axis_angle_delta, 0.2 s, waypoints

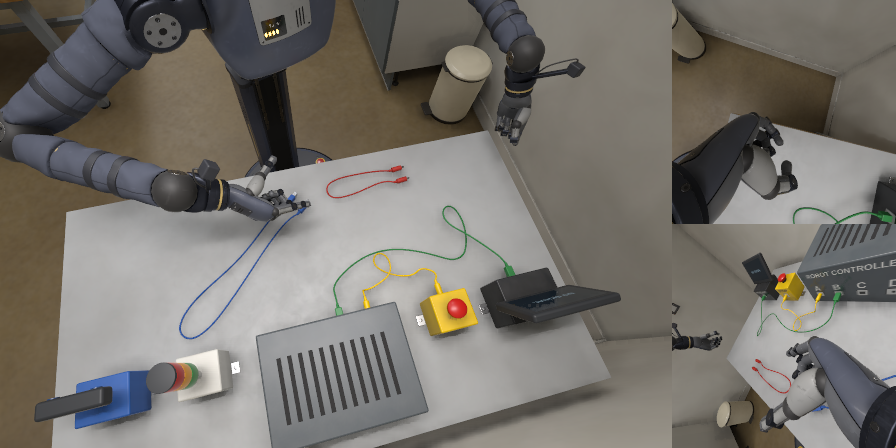R 370 -151 196, -29 90 -33, 90 13 -41, 71, tips 15 -12 123, 15 104 124, 6 44 74, -10 40 67, -21 39 60. L 539 405 108, 61 -51 -61, 14 -69 71, 14, tips 17 -27 106, 17 -68 108, 6 -44 74, -10 -40 66, -21 -40 59. Base. Camera 710 -274 826, -31 23 -92, 55 84 2

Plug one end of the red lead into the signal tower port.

right position: 0.1 0.8 -0.5; rotation: -0.96 -0.18 -0.20 1.3; gripper: 6.8; thumb: 0.0 0.6 0.1; index: 0.0 -0.3 0.0; middle: 0.0 0.0 0.0; ring: 0.0 0.0 0.1; little: 0.0 0.0 0.0
left gripper: 1.4; thumb: 0.0 0.0 0.0; index: 0.0 0.0 0.0; middle: 0.0 0.0 0.0; ring: 0.0 0.0 0.0; little: 0.0 0.0 0.0
base: 0.0 0.0 0.0
